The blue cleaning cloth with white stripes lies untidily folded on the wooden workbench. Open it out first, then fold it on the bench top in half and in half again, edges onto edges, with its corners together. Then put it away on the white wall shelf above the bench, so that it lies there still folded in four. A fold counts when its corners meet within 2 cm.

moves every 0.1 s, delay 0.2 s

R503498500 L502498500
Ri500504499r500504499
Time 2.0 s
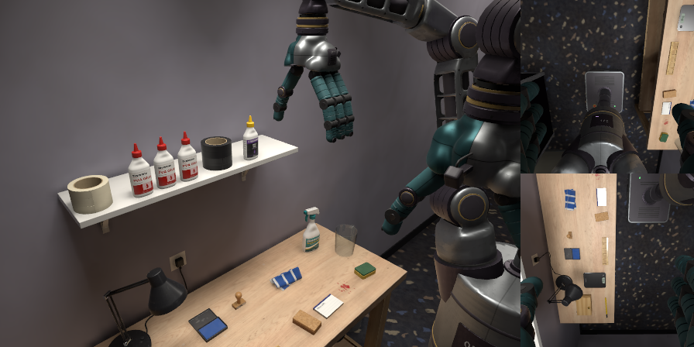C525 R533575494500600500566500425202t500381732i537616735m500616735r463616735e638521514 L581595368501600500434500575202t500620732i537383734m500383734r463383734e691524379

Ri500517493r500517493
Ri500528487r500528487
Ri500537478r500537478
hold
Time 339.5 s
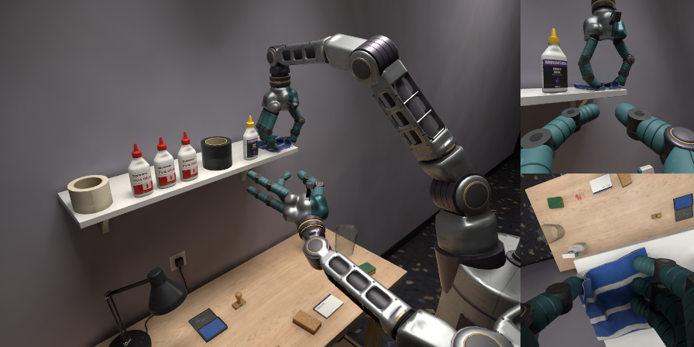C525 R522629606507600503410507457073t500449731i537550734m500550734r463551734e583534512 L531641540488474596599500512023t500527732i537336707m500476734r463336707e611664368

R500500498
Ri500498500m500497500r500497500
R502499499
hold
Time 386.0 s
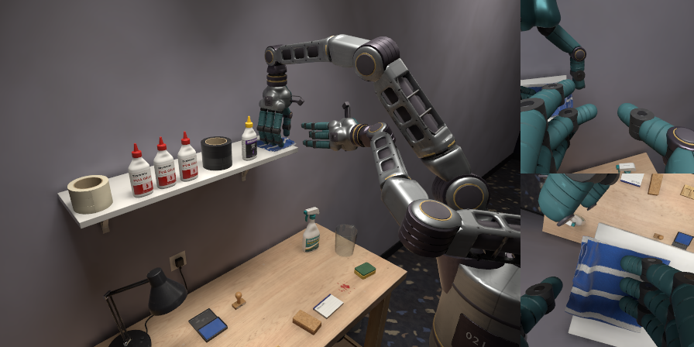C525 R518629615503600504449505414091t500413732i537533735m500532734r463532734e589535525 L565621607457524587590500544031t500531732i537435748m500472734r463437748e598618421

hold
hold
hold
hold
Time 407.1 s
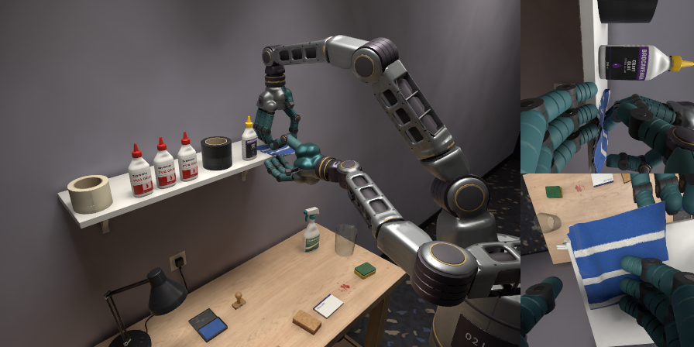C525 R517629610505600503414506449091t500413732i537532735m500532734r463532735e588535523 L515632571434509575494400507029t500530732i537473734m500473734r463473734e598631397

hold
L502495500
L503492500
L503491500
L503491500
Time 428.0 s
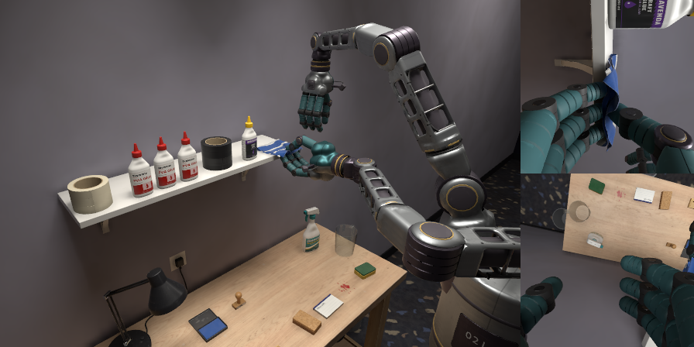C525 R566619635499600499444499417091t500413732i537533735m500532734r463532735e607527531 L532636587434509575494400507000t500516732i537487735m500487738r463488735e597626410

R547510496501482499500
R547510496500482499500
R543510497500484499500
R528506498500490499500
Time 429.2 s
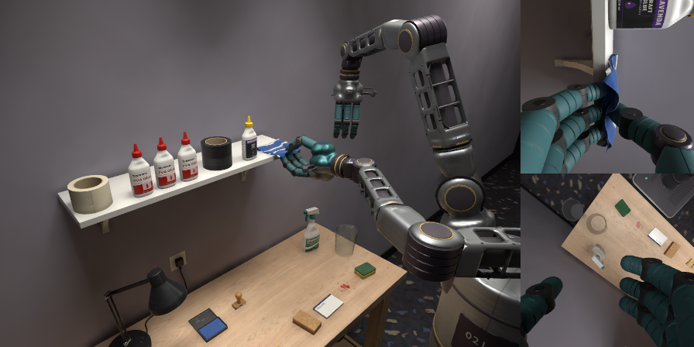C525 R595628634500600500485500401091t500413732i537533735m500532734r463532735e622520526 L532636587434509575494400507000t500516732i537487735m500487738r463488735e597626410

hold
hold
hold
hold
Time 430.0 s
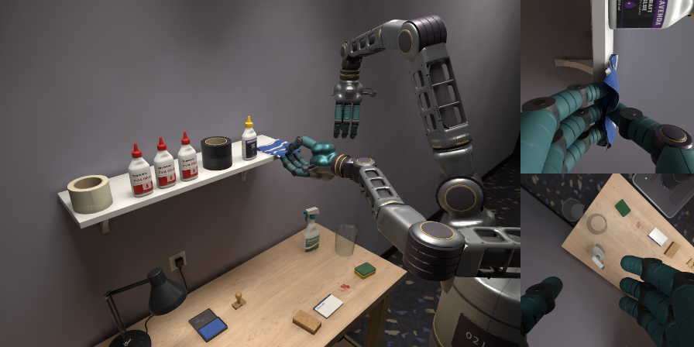C525 R596628634500600500484500401091t500413732i537533735m500532734r463532735e621520526 L532636586434510575494400508000t500515732i537487735m500487738r463487735e597625410

L505478498493500494500
L505478497493500494500
L506475495492500494500
L507476495492500494500
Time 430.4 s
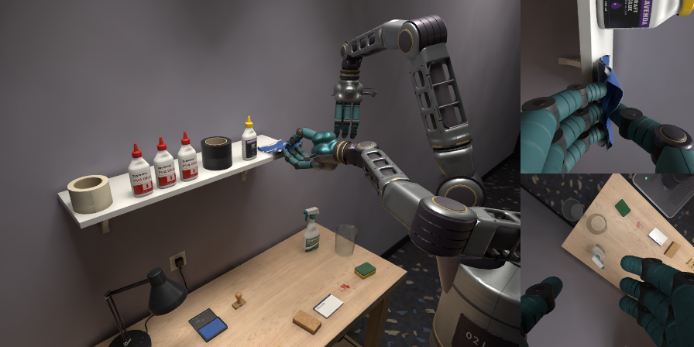C525 R596628634500600500484500401091t500413732i537533735m500532734r463532735e621520526 L533628585435520574487402515000t500515732i537487735m500487738r463487735e599607410

L507475494492500494500
L507476494492500493500
L509477492492500493500
L511481489492500493500
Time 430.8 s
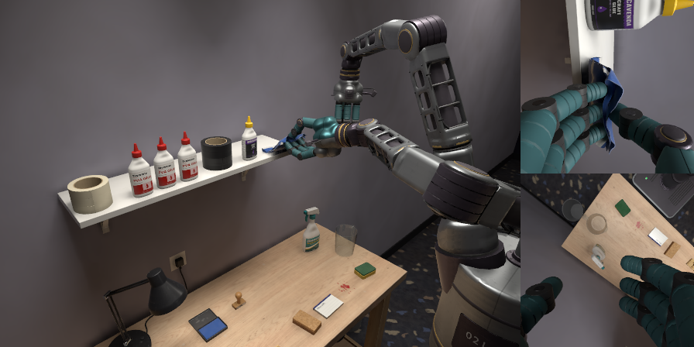C525 R596628634500600500484500401091t500413732i537533735m500532734r463532735e621520526 L535620583438532571479405525000t500515732i537487735m500487738r463487735e605586410

L514488486492500494500
L515493484493499494500
L515501484494500496500
L514507486496500497500
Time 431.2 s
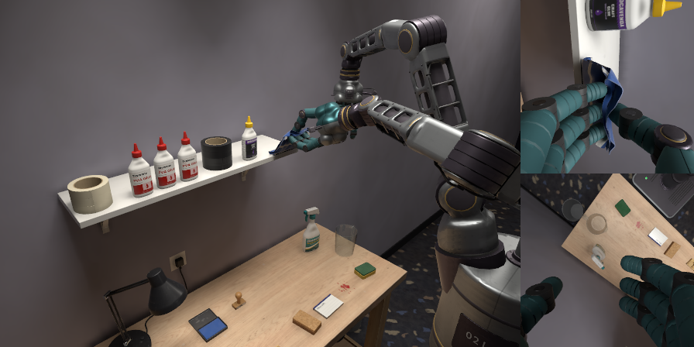C525 R596628634500600500484500401091t500413732i537533735m500532734r463532735e621520526 L539613579441545567471411534000t500515732i537487735m500487738r463487735e612571410

L512512486e498504494
L511512488498500498500e497505495
L507508492e497504499
L503502497e498503503
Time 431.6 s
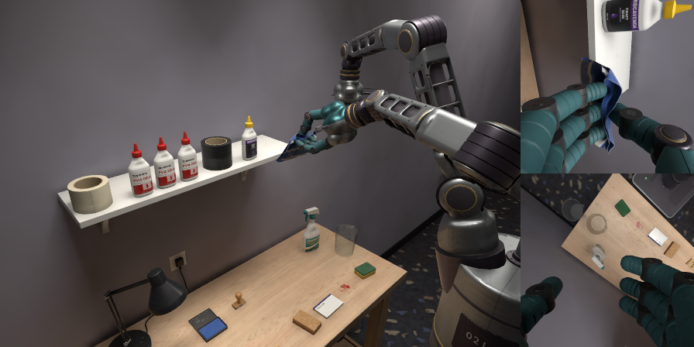C525 R596628634500600500484500401091t500413732i537533735m500532734r463532735e621520526 L544615573443551564467414539000t500515732i537487735m500486738r463487735e614567406

hold
hold
hold
hold
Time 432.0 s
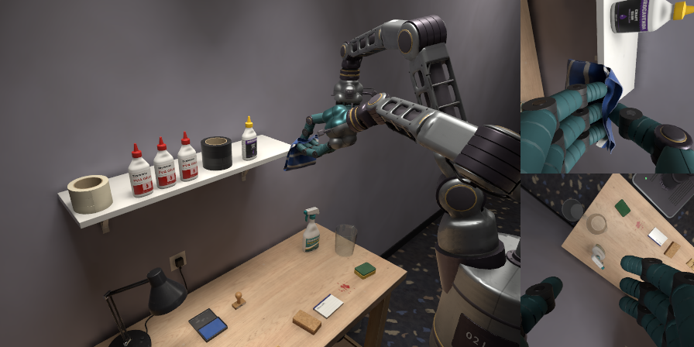C525 R595628634500600500484500401091t500413732i537533735m500532734r463532735e621520526 L545618571444553564466415540000t500515732i537487735m500486738r463487735e614568405

hold
hold
L502498499
hold
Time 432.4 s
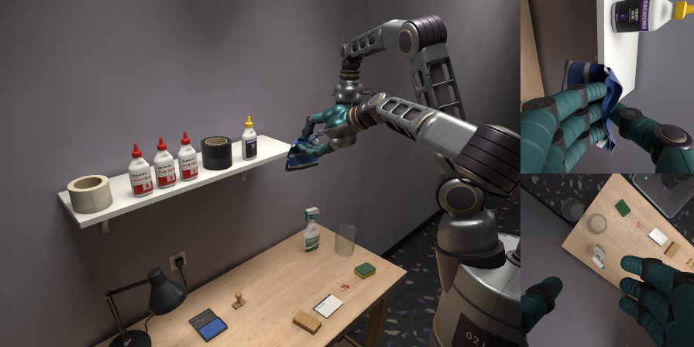C525 R595628634500600500484500401091t500413732i537533735m500532734r463532735e621520526 L545618571444553564465415540000t500515732i537487735m500486738r463487735e614568405

hold
hold
hold
hold
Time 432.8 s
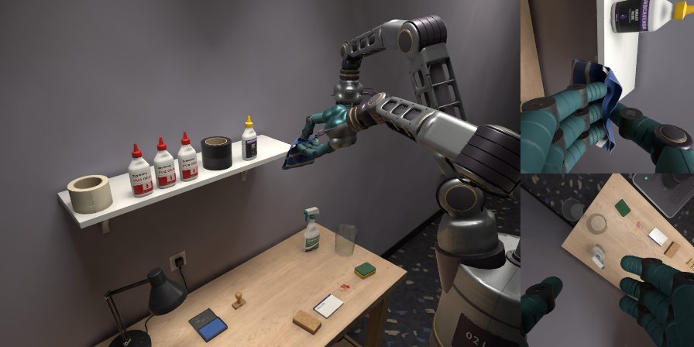C525 R595628634500600500484500401091t500413732i537533735m500532734r463532735e621520526 L545618571444553564465415540000t500515732i537487735m500486738r463487735e614568405

hold
hold
hold
hold
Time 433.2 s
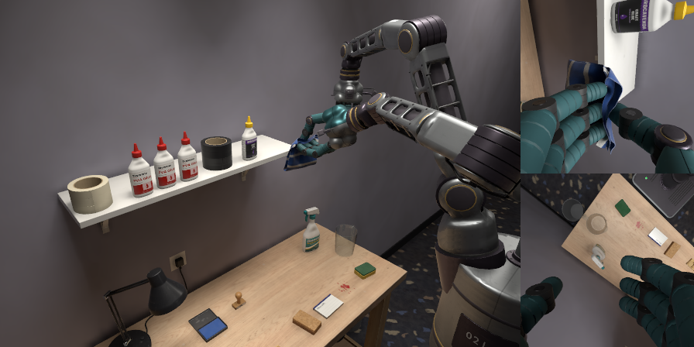C525 R596628634500600500484500401091t500413732i537533735m500532734r463532735e621520526 L545618571444553564465415540000t500515732i537487735m500486738r463487735e614568405

hold
hold
hold
hold
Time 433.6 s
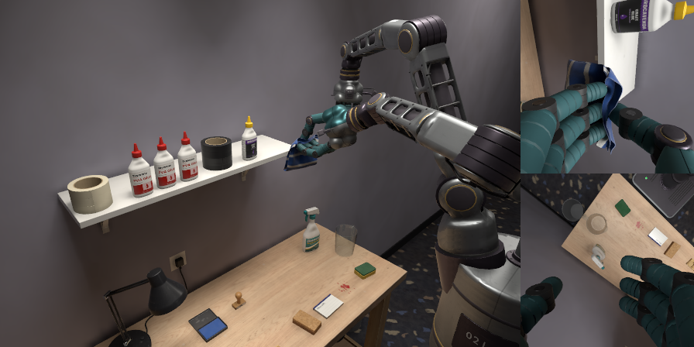C525 R596628634500600500484500401091t500413732i537533735m500532734r463532735e621520526 L545618571444553564465415540000t500515732i537487735m500486738r463487735e614568405

hold
hold
hold
hold
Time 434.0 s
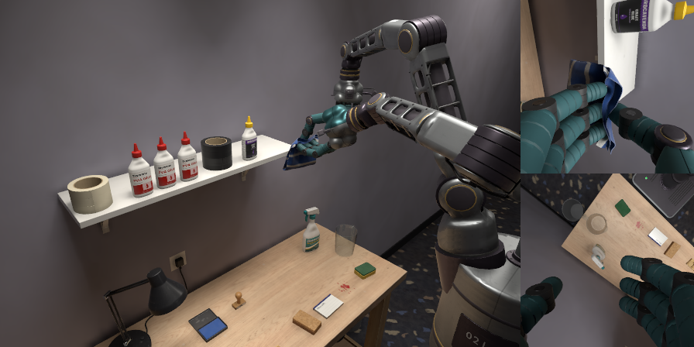C525 R596628634500600500484500401091t500413732i537533735m500532734r463532735e621520526 L545618571444553564465415540000t500515732i537487735m500486738r463487735e614568405

hold
hold
hold
hold
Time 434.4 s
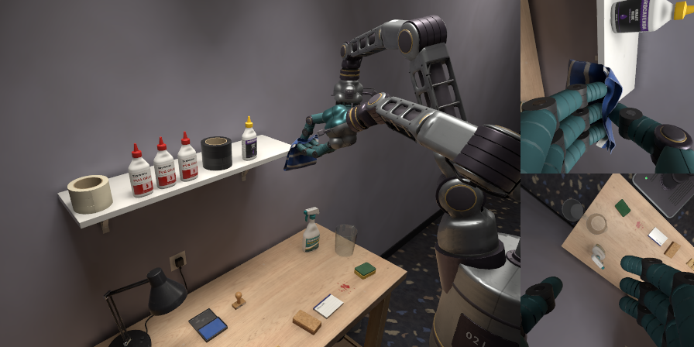C525 R596628634500600500484500401091t500413732i537533735m500532734r463532735e621520526 L545618571444553564465415540000t500515732i537487735m500486738r463487735e614568405

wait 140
R502499499 L503502500
R500504498500504500500 L503520500500501500500
R498510498500508500500 L502540501500502500500
R497514498500510500500 L501552501500502500500e484530503
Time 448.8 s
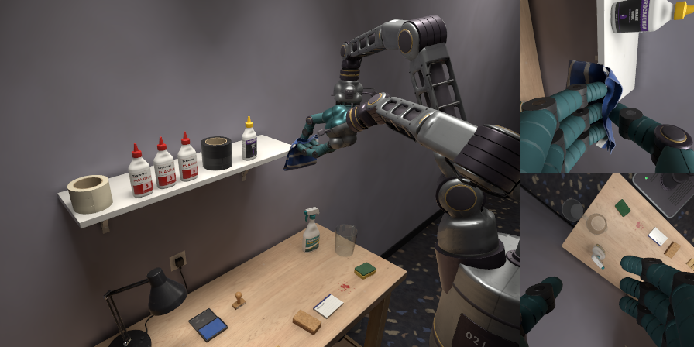C525 R596628634500600500484500401091t500413732i537533735m500532734r463532735e621520526 L545618571444553564465415540000t500515732i537487735m500487738r463487735e614568405

R497514498500510500500 L501553502500502500500e483534503
R497514498501510500500 L502553501500503500500e485533504
R498513497501510500500 L503552501500503500500e486534504
R499512497500510500500 L504551500500503500500e487534505
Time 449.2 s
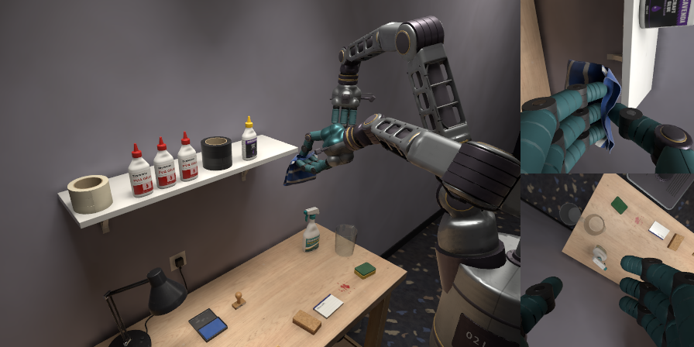C525 R594633634500600499471500404091t500413732i537533735m500532734r463532735e619521527 L545638572446554565466416542000t500515732i537487735m500486738r463487735e608578405

R499512497500510500500 L503551501499502500500e487537506
R498514498500510501500 L502552503499502499500
R497514499501510501500 L503552506500503499500
R497513499500510500500 L503551507500504500500
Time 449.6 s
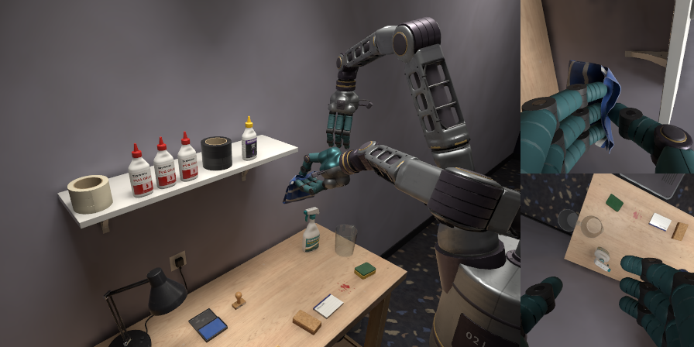C525 R592640633501600500457500410091t500413732i537533735m500532734r463532735e617522528 L546660572448554567468416543000t500515732i537487735m500486738r463487735e603592405

R498513497500509500500 L503551508499504500500
R498513497500509500500 L503550510499504499500
R498513498500510500500 L504549512499504499500e495535517
R497513498501510500500 L505550512499504499500e496536519
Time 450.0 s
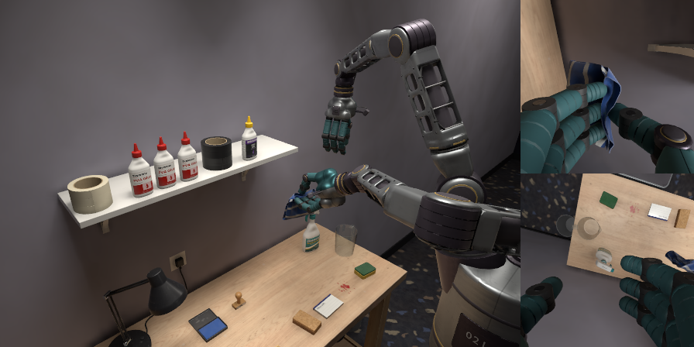C525 R590646632501600500444500417091t500413732i537533735m500532734r463532735e615523529 L546683576452555569469416546000t500515732i537487735m500486738r463487735e599607408

R497513498501509501500 L504549513499504500500e498533518
R498513497500509501500 L504549512499505500500e499534520
R499513498500510500500 L504550512499505500500
R498513498500510500500 L504549513499504499500
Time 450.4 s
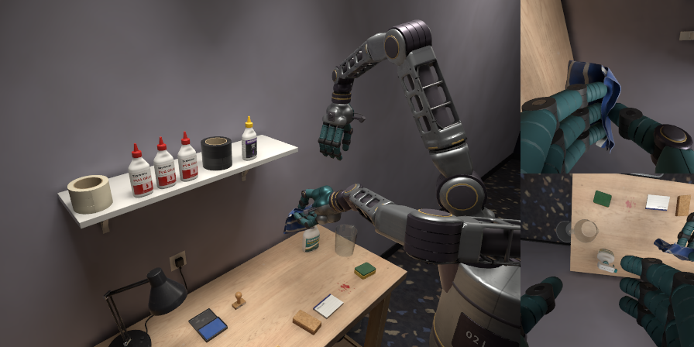C525 R588653632500600500433500426091t500413732i537533735m500532734r463532735e612524529 L547704582457557571471418549000t500515732i537487735m500486738r463487735e598620414

R497513498500510500500 L504549514499504499500
R498513498500510500500e482510505 L505548515498504500500
R498513498500510500500e482510504 L506547516498503500500
R497513498500509501500e483510505 L507546518498502500500
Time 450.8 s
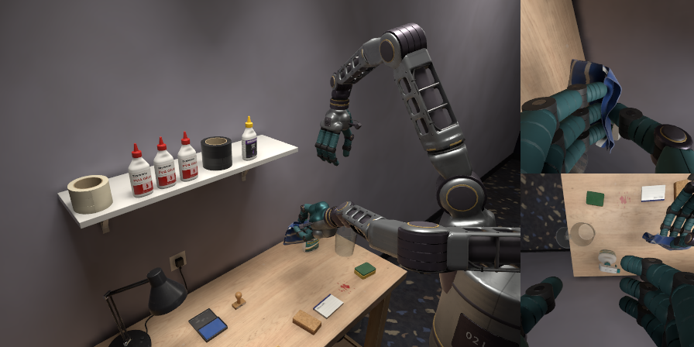C525 R586659631500600500422500437091t500413732i537533735m500532734r463532735e609526530 L549726588463559572473419552000t500515732i537487735m500486738r463487735e598633422

R499513498500510500500 L507546519498502500500
R499513498500510500500 L508545521498503500500
R497513498500510500500 L508545521497503499500
R497513498501509500500 L507545521497502499500
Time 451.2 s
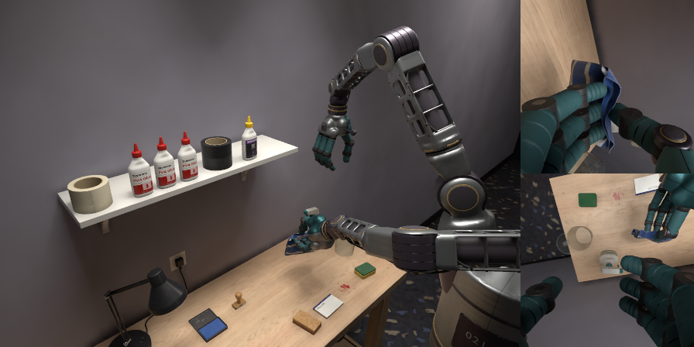C525 R585665630500600500414500450091t500413732i537533735m500532734r463532735e604529531 L551747595468561572475421556000t500515732i537487735m500486738r463487735e601644435

R497513498500509500500 L506540520498502500500
R499507498 L505524512
R502500499500502500500 L502505503
hold
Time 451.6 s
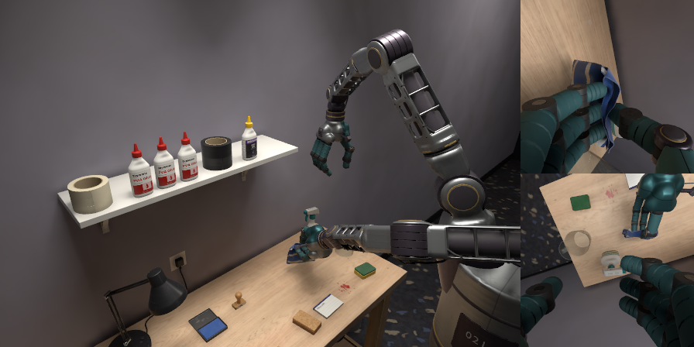C525 R583672630501600500407500463091t500413732i537533735m500532734r463532735e600531532 L554768604473564572477423560000t500515732i537487735m500486738r463487735e608650453

R502497497
hold
hold
R501499501 L501500500
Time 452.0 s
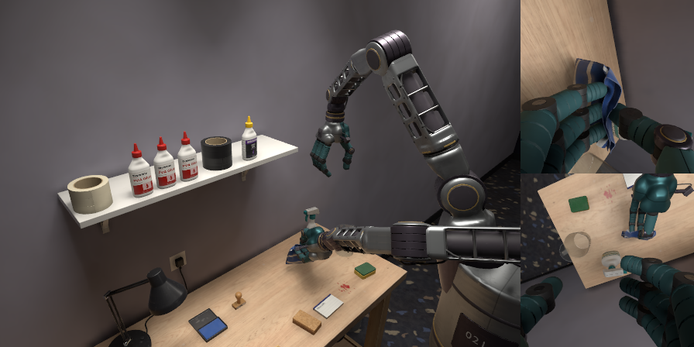C525 R583672629501600500407500464091t500413732i537533735m500532734r463532735e600531532 L554769605472564572477423560000t500515732i537487735m500486738r463487735e608652454

R500499501
L502499499
L502498499
hold
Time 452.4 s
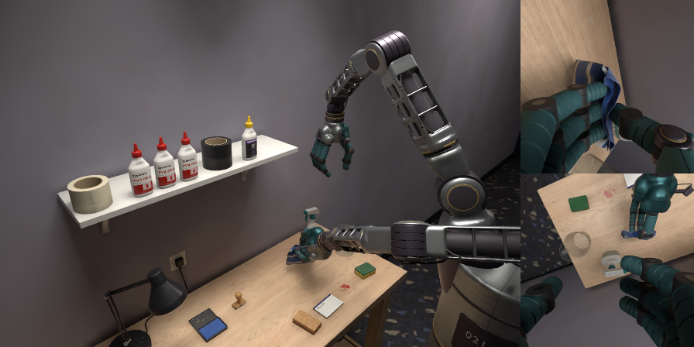C525 R583673630501600500407500464091t500413732i537533735m500532734r463532735e600532532 L554770606472564572477423560000t500515732i537487735m500486738r463487735e609652454

hold
hold
hold
hold
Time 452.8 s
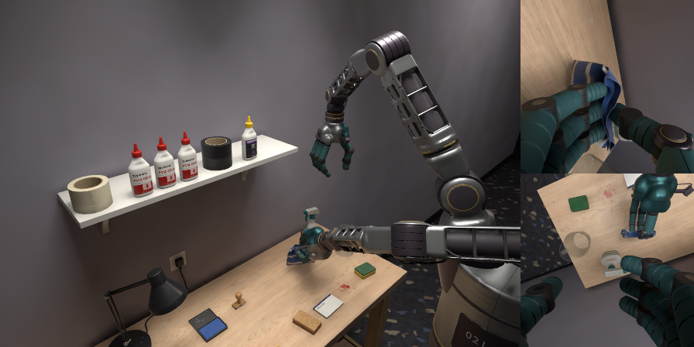C525 R583673630501600500407500464091t500413732i537533735m500532734r463532735e600532532 L554770606472564572477423560000t500515732i537487735m500486738r463487735e609652454

hold
hold
hold
hold
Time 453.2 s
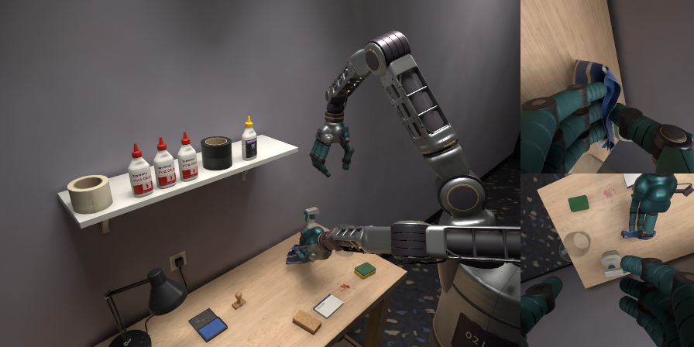C525 R583673630501600500407500464091t500413732i537533735m500532734r463532735e600532532 L554770606472564572477423560000t500515732i537487735m500486738r463487735e609652455

hold
hold
hold
hold
